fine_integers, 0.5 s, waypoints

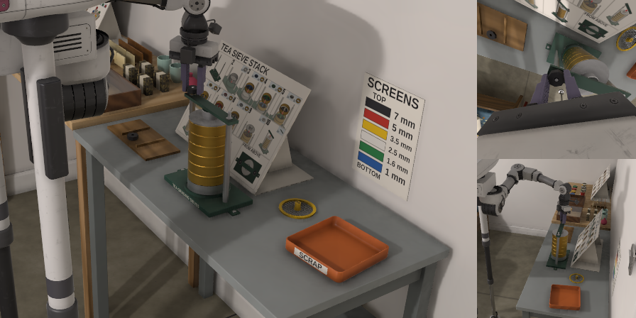R 648 203 256, 0 0 -100, 53 -85 0, 29. Base. Camera -329 -1234 959, 55 70 -46, 80 -60 5
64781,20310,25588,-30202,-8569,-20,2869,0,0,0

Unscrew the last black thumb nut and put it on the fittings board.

64687,20305,25476,-20981,-23356,6,1864,-2,0,0
